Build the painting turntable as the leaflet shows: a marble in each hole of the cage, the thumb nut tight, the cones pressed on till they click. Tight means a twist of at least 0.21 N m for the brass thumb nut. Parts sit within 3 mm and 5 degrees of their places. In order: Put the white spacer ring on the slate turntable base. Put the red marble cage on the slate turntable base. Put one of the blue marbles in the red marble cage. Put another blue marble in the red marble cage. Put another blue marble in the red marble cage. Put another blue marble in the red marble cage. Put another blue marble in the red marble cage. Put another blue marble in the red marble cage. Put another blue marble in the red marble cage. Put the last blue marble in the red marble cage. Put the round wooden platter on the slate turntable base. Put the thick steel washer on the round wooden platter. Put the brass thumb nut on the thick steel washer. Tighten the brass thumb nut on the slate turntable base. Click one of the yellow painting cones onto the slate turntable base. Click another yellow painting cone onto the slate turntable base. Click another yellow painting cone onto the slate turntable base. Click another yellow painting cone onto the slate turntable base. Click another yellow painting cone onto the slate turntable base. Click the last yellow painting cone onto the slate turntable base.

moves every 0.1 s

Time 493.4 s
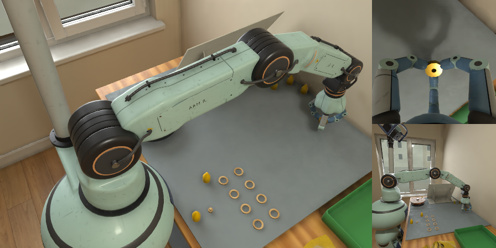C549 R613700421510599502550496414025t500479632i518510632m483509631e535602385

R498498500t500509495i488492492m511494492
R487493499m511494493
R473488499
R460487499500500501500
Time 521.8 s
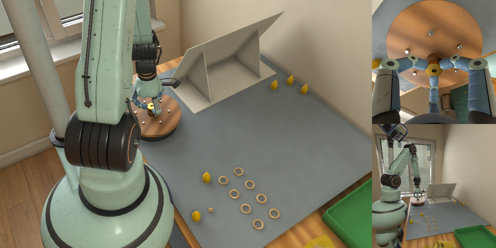C549 R465689431500600500437500422024t500480632i518509632m483510632e465545401

R501499500500553500500t500513491i479490484m520488484
R500499500500554500500
R500499500500554500500
R500499500500555500500
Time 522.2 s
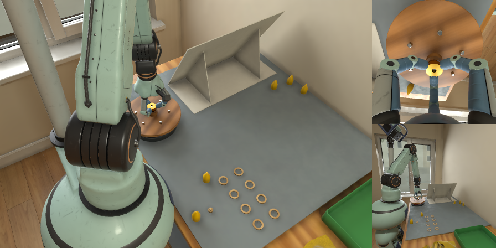C549 R465689431500600500400500492024t500480632i518510632m483509632e465545401

R500499500500555500500
R500499500500555501500
R500499500500555501500
R500499500499555500500
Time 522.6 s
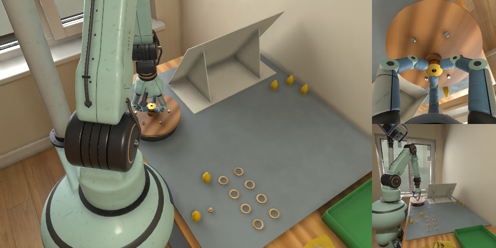C549 R465689431500600500427499568024t500480632i518510632m483509632e465545401

R500499500499554500500
R500499500500555500500
R500498500500555500500
R499499500500554500500
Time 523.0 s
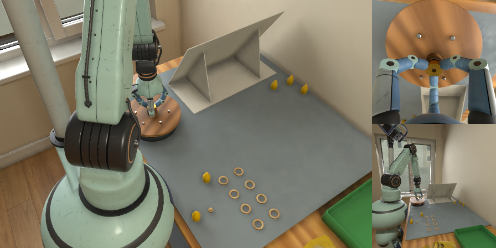C549 R465689431500600500490500600024t500480632i517510632m483509632e465545401

R499499500500554500500
R499499500500555500500
R499499500500555500500
R499499500500555500500
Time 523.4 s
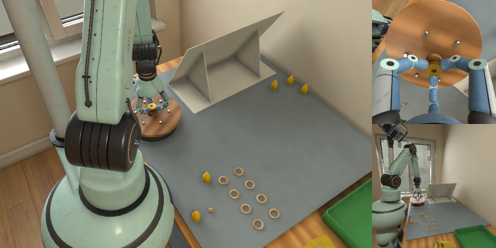C549 R465689431500600500566500575024t500480632i517510632m483509632e465545401

R499499500500555500500
R499499500500554500500
R500499501500555500500
R500499501500554500500
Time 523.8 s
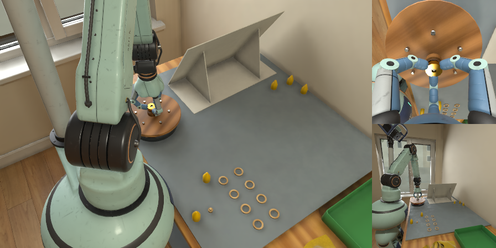C549 R465689431500600500600500502024t500480631i517510632m483509632e465545401

R500498501500554500500
R500498501500553500500
R499498501500554500500
R500498500500554500500i481489485m521489484
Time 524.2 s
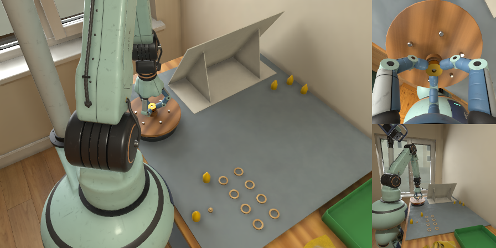C549 R465689431499600500562500421024t500480632i517510632m483509632e465545401

R500498501500550500500
R500498501500531499500
R500498501500511499500
hold
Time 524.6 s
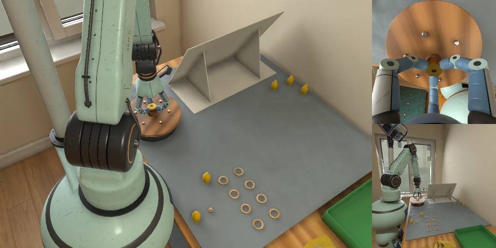C549 R465689431500600500528500404024t500480632i517510632m483509632e465545401

hold
R500498501501498500500t500510494i484492490m516491489
R500498501501497500500t500503498i494497497m506497497
Rt500499500i501500500m499500500
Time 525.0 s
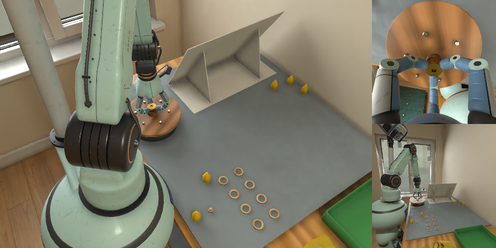C549 R465689431500600500529500404025t500479632i518511633m482510633e465545401

R500499501t500497500i502501500m498501500
Rt500495499i504502499m497502499
R500500500499496500500t500492500i506503499m494504499
R500500500499477500500t500495501m494504499
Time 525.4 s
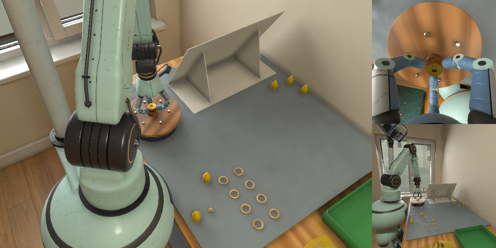C549 R465689431500600500536500407037t500473632i523513632m477513632e465545401

R500500500500457500500m496503500
R500500500500448500500m499501500
R500500499500446500500
R500501499500446500500
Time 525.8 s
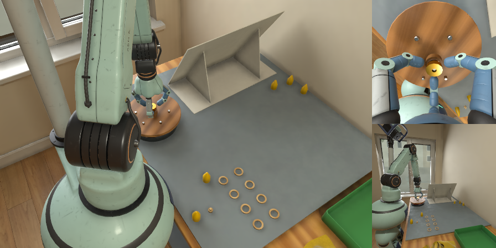C549 R465689431500600500592500460042t500472633i525514632m475515632e465545401

R500500500500447500500
R500500500500446500500
R500500500500446500500
R500500499500446500500
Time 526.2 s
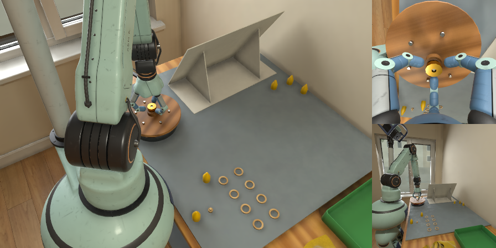C549 R465689431500600500596500529042t500472633i525514632m475515632e465545401

R500500500500445500500
R500500500500446500500
R500500500500446500500
R500500500500445500500
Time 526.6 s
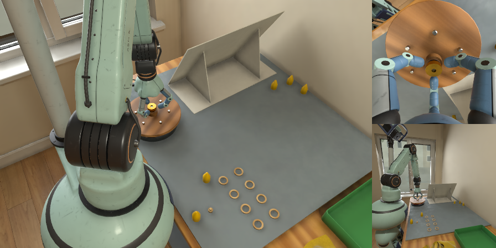C549 R465689431500600501534499594042t500472633i525514632m475515632e465544401

R500500500500446500500
R500500501500447500500
R501500501500445500500
R501500500500446500500
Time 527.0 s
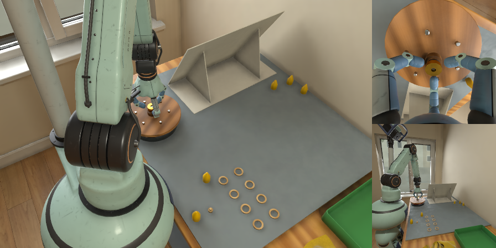C549 R465689431499600500454499589042t500472633i525514632m475515632e465545401

R500500500500447499500
R500500500500446499500
R500500500500445500500
R500500500500447500500
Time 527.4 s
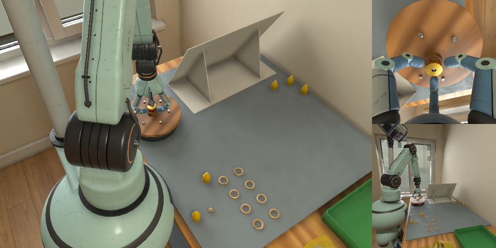C549 R465689431500600500407500537042t500472633i525514632m475515632e465545401

R500500500500447500500
R500500500500446500500
R500500500500446500500
R500500500500446500500
